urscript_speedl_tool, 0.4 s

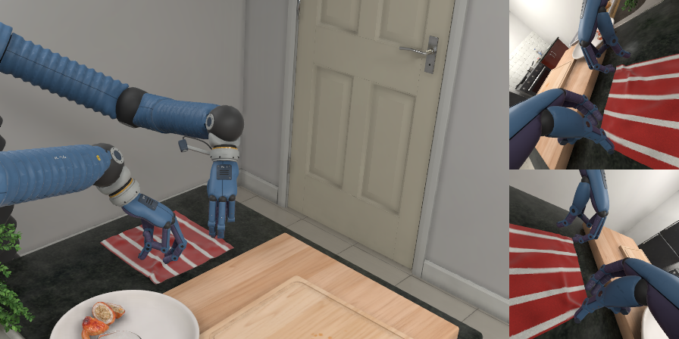R -186 812 1231, -2 100 2, 100 2 -9, 38, tips 15 15 144, 24 68 142, 6 68 142, -9 32 71. L -60 811 1354, -1 100 3, -6 -3 100, 39, tips 15 -14 144, 23 -68 142, 7 -68 142, -8 -32 70. Camera 1777, 1 44 90, 100 -3 0

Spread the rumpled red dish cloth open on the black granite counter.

speedl(in_tool([0.039, -0.056, -0.065, -0.06, 0.12, 0.67]), a=5) # right
rq_move(172) # right
set_thumb([0.000, 0.000, 0.000]) # right
set_index([0.000, 0.000, 0.000]) # right
set_middle([0.000, 0.000, 0.000]) # right
set_ring([0.000, 0.000, 0.000]) # right
speedl(in_tool([0.039, 0.055, -0.064, 0.08, 0.13, -0.67]), a=5) # left
rq_move(170) # left
set_thumb([0.000, 0.000, 0.000]) # left
set_index([0.000, 0.000, 0.000]) # left
set_middle([0.000, 0.000, 0.000]) # left
set_ring([0.000, 0.000, 0.000]) # left
